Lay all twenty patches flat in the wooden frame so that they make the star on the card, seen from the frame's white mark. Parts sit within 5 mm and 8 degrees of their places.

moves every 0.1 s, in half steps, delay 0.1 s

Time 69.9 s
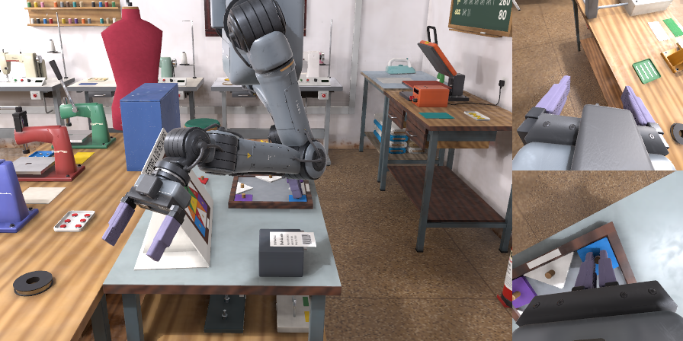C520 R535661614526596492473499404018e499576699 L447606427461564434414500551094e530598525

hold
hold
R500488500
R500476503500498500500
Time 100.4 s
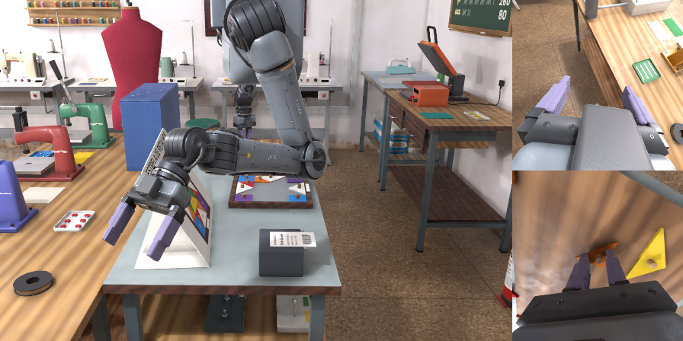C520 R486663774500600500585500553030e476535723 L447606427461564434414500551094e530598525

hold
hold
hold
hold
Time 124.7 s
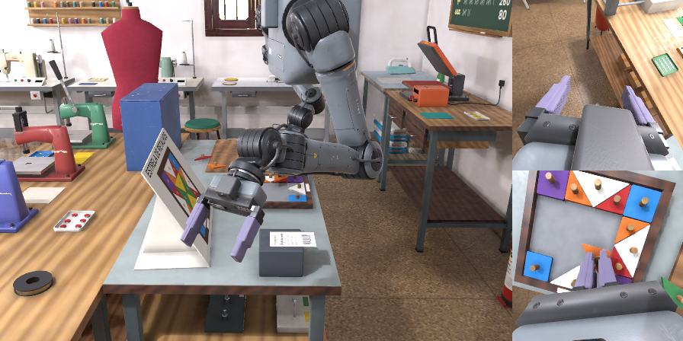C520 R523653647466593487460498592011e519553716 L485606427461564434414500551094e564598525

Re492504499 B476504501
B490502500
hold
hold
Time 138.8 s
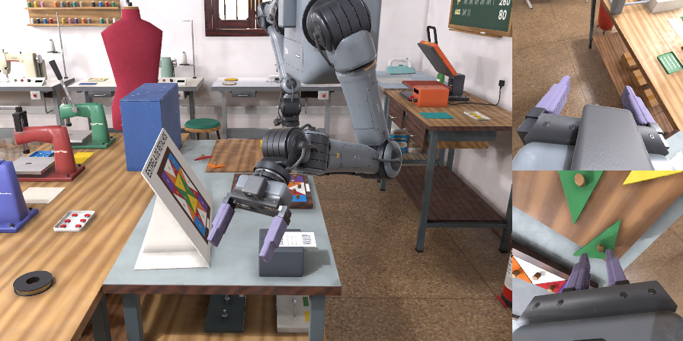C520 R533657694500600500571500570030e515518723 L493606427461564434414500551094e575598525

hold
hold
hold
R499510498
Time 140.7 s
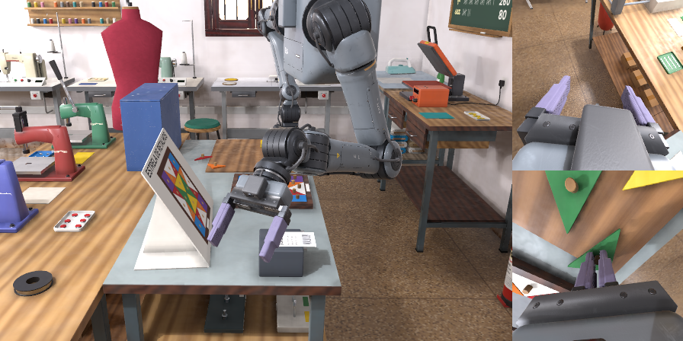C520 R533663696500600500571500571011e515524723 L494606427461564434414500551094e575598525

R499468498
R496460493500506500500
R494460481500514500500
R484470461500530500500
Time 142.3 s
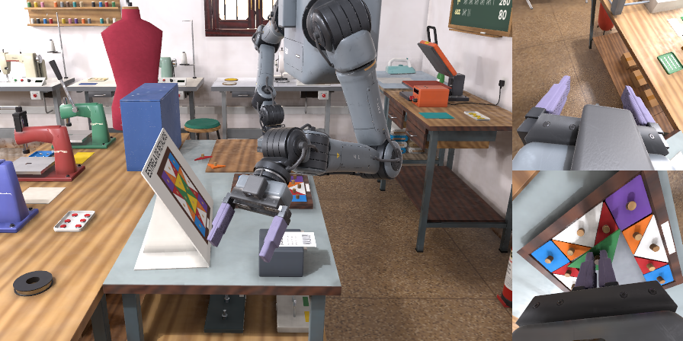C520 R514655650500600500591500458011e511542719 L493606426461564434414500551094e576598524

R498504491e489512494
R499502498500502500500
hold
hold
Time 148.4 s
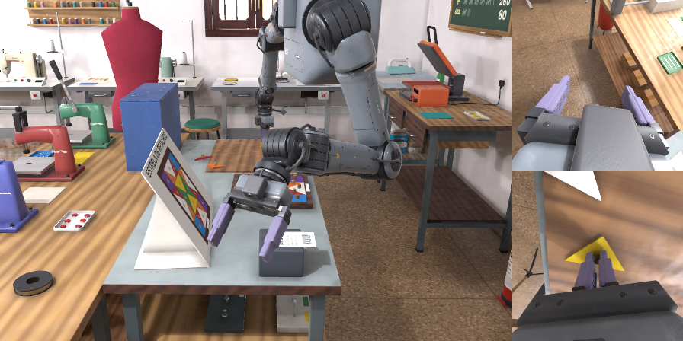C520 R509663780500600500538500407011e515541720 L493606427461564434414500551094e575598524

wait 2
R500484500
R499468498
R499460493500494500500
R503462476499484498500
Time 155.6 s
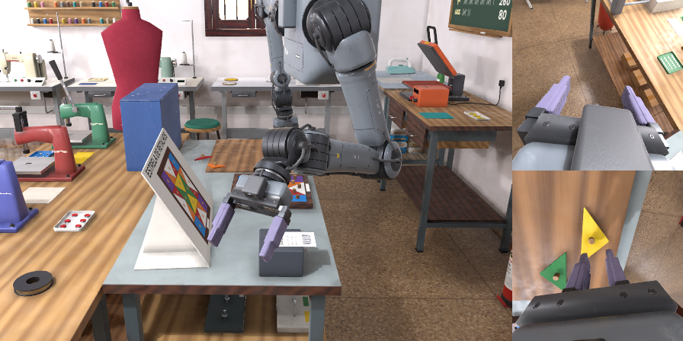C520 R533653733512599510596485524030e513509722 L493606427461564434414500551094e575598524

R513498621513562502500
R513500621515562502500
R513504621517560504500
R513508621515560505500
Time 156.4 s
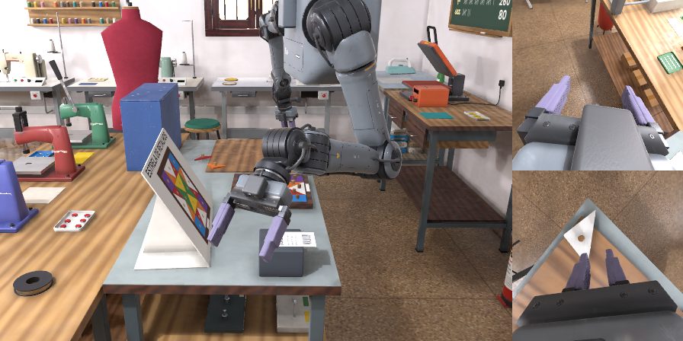C520 R539655786520597516576495435030e517531722 L493606427461564434414500551094e575598524

R505508536507518502500
R502504514
R500502506
R501500502500500500500
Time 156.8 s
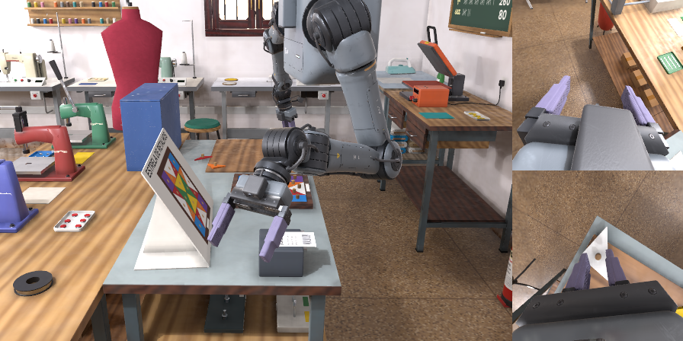C520 R540657795521596518565500424030e520541720 L494606427461564434414500551094e575598524

hold
hold
R498510501
R500520500
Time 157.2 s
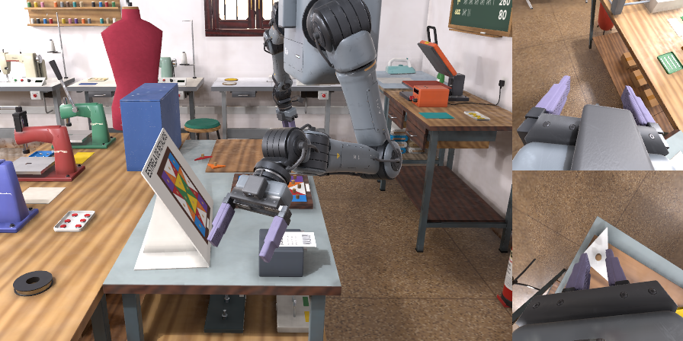C520 R540657795521596518565500424030e521543720 L493606427461564434414500551094e575598524

R502526496
R502524499
R500514500
hold
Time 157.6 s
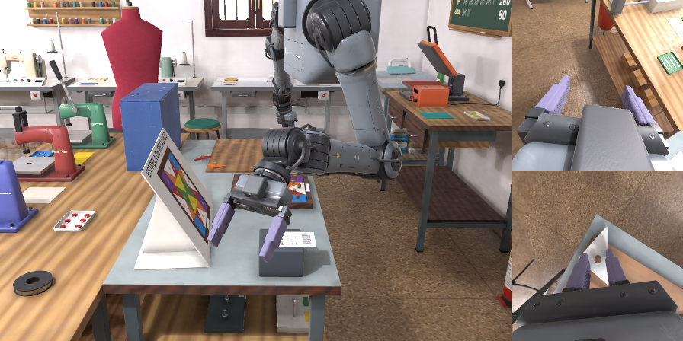C520 R540662795521596517565500424030e523549718 L494606427461564434414500551094e575598524

R498500501
R498500501500500500470
R500502500
hold
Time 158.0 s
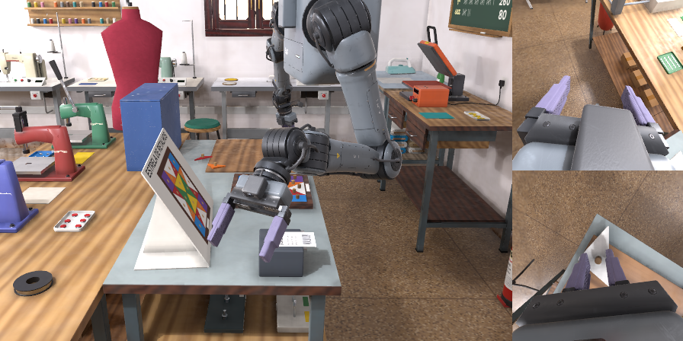C520 R540662795521596518565500424030e523550718 L493606427461564434414500551094e575598524

hold
R500500500
hold
hold
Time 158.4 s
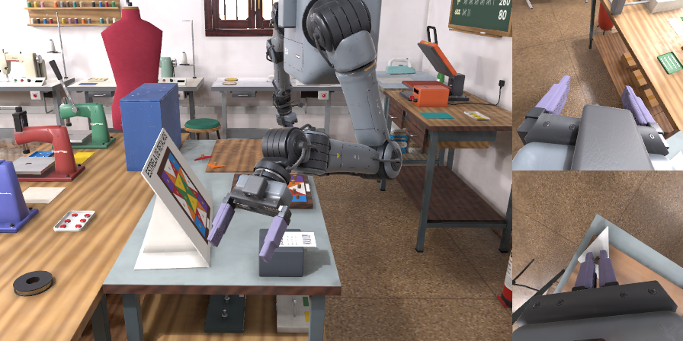C520 R540662795521596517565500424011e523550718 L493606427461564434414500551094e575598524

hold
R500486500
R500470497
R498458491501502502500
R498460473500504500500
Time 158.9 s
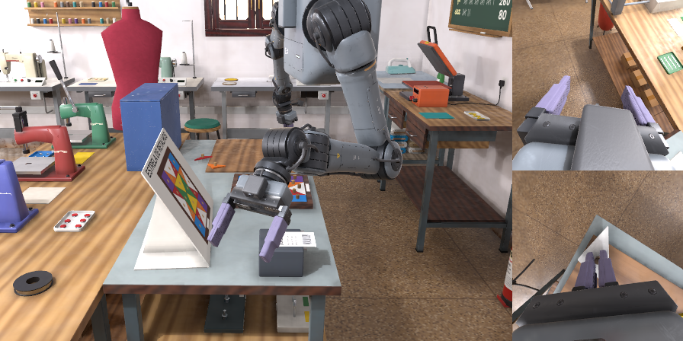C520 R540659795521596518565500424011e521544720 L494606426461564434414500551094e575598524

R498470440500506500500
R496480410498510501500
R494490391497512500500
R494496381497512500500
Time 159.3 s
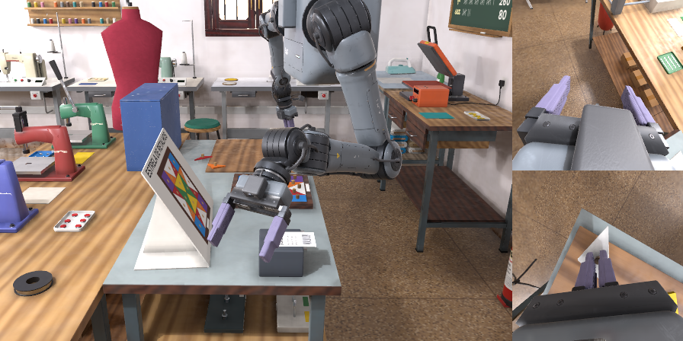C520 R539652783521596518561501421011e516525723 L493606427461564434414500551094e575598524

R494500378497514500500e499446498 Le499500498
R495502379497514500500
R494502378497514500500
R495500379500514500500
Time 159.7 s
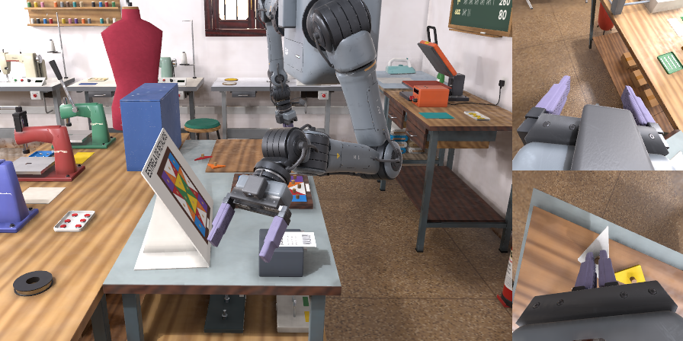C520 R538651753523596514552500414011e514511723 L494606427461564434414500551094e576598524

R491502380500512500500
R494502381499512498500
R494500381497514500500
R495500379498514501500
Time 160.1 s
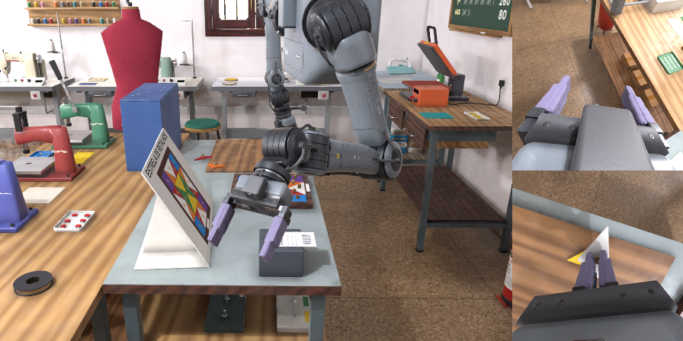C520 R536652729524596512544500410011e514509722 L494606427461564434414500551094e576598524

R494502381500514500500
R492502379499512498500
R492500379499512498500
R495500379500514500500
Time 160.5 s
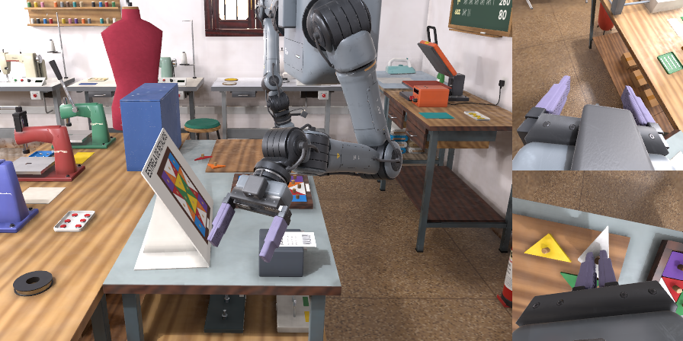C520 R535652702525596509535500406011e514513723 L494606427461564434414500551094e576598524

R494502381500514500500
R494502381499512498500
R494502381500512497500
R494504381502514499500
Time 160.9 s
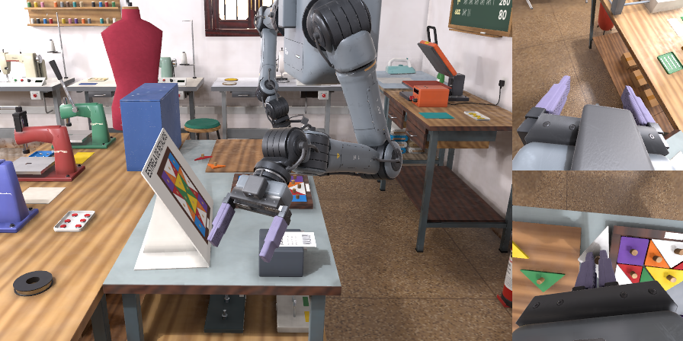C520 R533652675526596506525499403011e512526722 L494606427461564434414500551094e576598524

R495506385500512500500
R494508393500510500500e472608456
R494508417502510499500e470590454
R494506441502508499500
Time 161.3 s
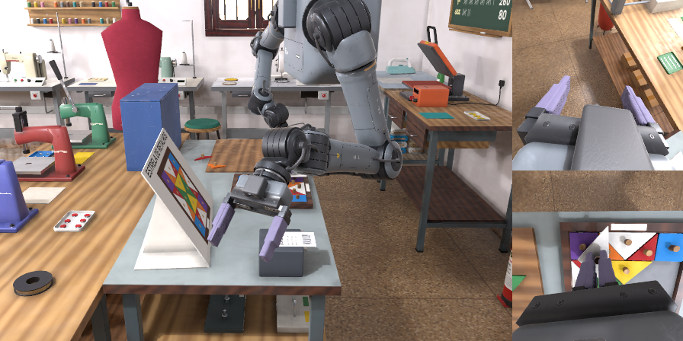C520 R532653650527596504516499401011e508550715 L494606427461564434414500551094e576598524

R498502467
R501502486
R502502496
hold
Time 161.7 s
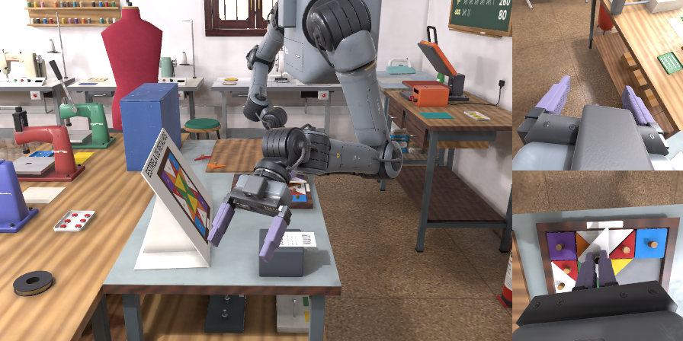C520 R531654641527596503512500401011e505560709 L494606426461564434414500551094e576598524

hold
hold
B503503500
B511512500
B521523499
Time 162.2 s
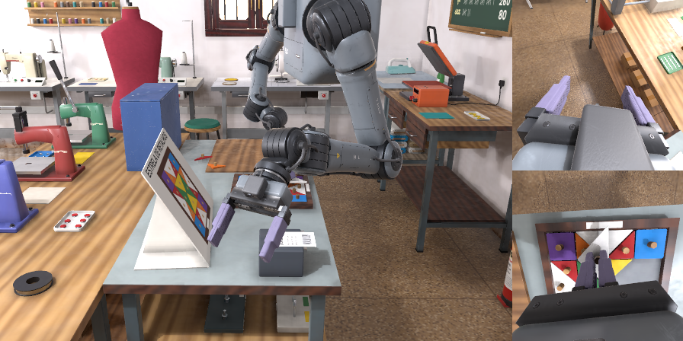C520 R531654641527596503512500401011e504560709 L493606426461564434414500551094e575598524

B530533499
B535538499
B535538499
B530533499
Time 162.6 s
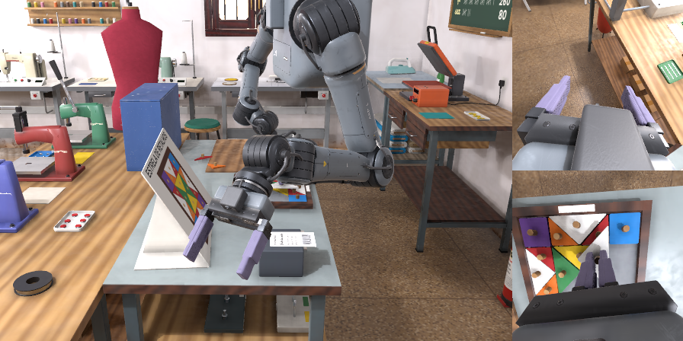C520 R521654625527596503512500401011e495560694 L483606411461564434414500551094e565598509

B522524499
B511512500
hold
hold
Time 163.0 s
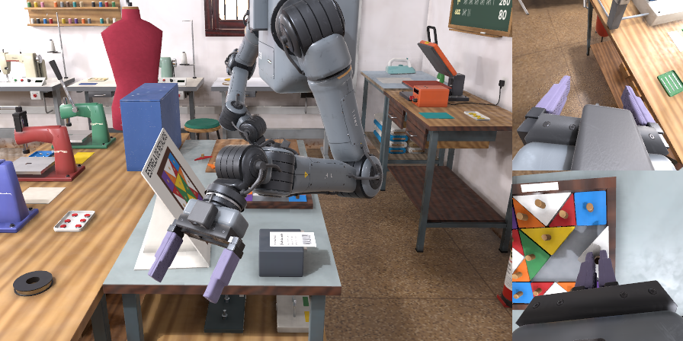C520 R512654612527596503512500401011e487560681 L474605398461564434414500551094e557598496

hold
hold
hold
hold
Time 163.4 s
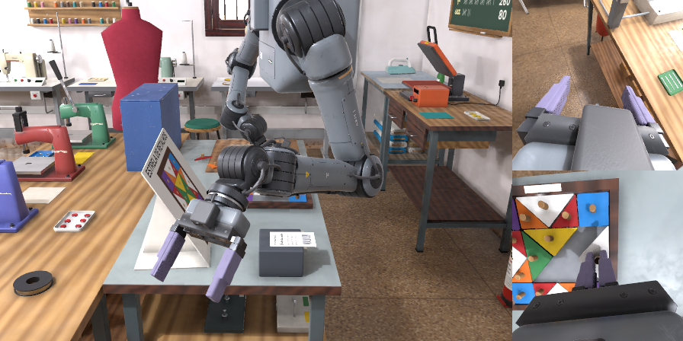C520 R513654613527596503512500401011e487560682 L475606399461564434414500551094e557598497

R500502500
R498510501
R498520501
R498526501
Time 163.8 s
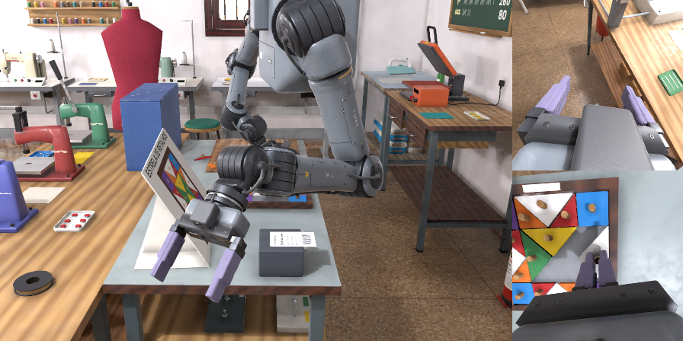C520 R513655613527596503512500401011e487560682 L475606399461564434414500551094e557598497

R499526498
R500520497
R500510497
R499504498
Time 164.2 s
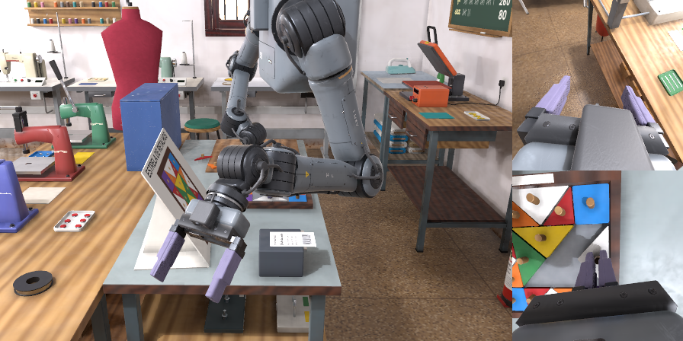C520 R513660613528596503512500401011e488562680 L475606399461564434414500551094e557598497

R499502498497500500519
hold
R500500500500500500500
hold
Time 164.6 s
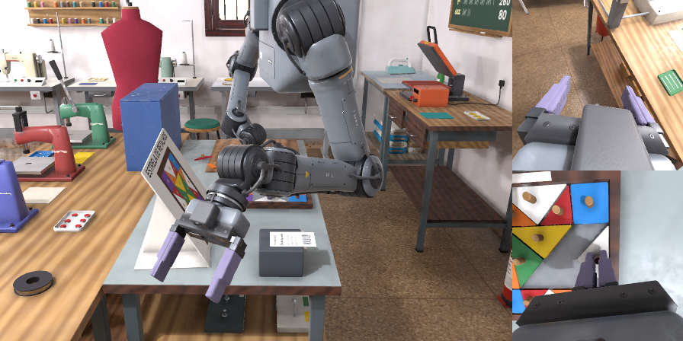C520 R513661613528596502512499401011e488562681 L475606399461564434414500551094e557598497

hold
hold
hold
hold
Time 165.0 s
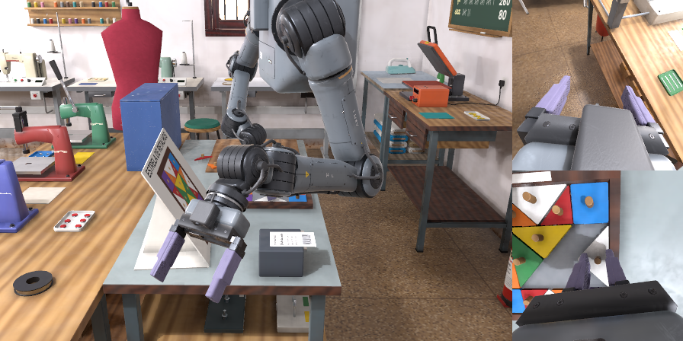C520 R513661613528596502512499401030e488562681 L475606399461564434414500551094e557598497

hold
hold
R501500502
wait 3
R500490500
R500478503
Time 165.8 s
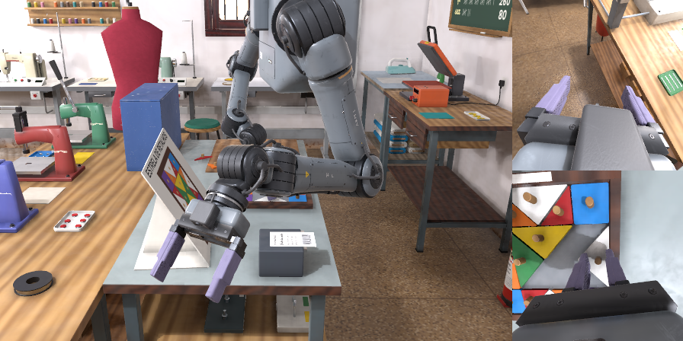C520 R513661613528596502512499401030e488562681 L475606399461564434414500551094e557598497

R494470511
R484470524500500503500
R467478553500500506500
R452486579501500507500
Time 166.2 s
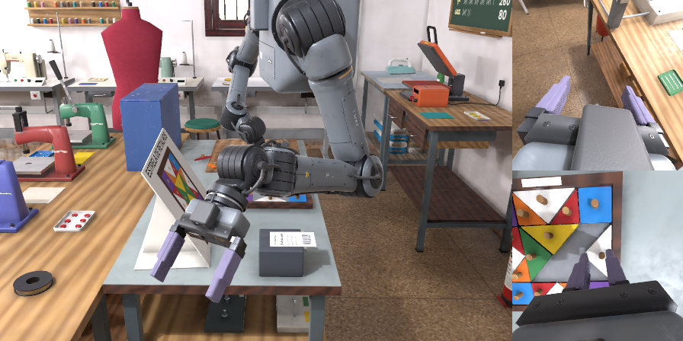C520 R511655615527596502512499401030e488557684 L475606399461564434414500551094e557598497

R441494597499500508500
R434498603498500510500
R432498608498500510500
R434498606498500510500
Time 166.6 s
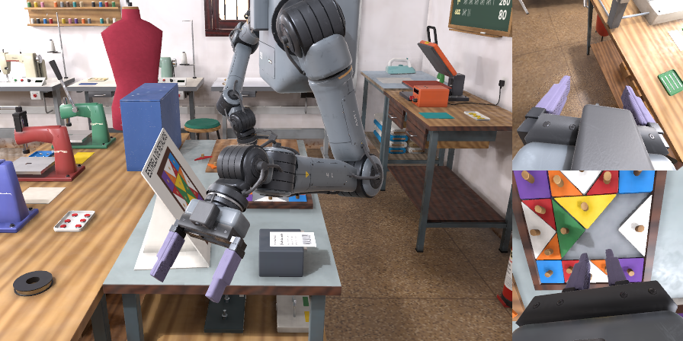C520 R499653636521598502512500401030e491536692 L475606399461564434414500551094e557598497

R434500606498500510500
R434500606501500510500
R434500606501500510500
R435502605498500510500
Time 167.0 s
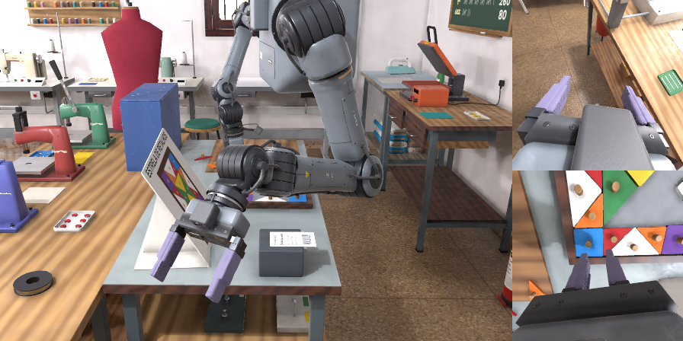C520 R484653660514599501512500401030e494520695 L475606399461564434414500551094e557598497

R434504606498500510500
R434508606501500510500
R437514601501500510500
R443516593499500508500
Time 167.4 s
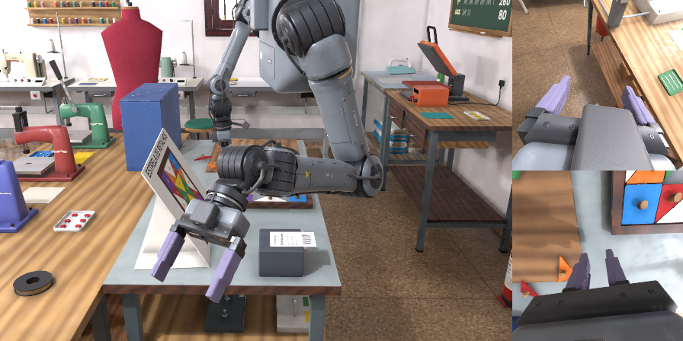C520 R469654684506600501512500401030e494516695 L475606399461564434414500551094e557598497

R456514574501500507500
R468512552500500506500
R483508529500500503500
R492504512
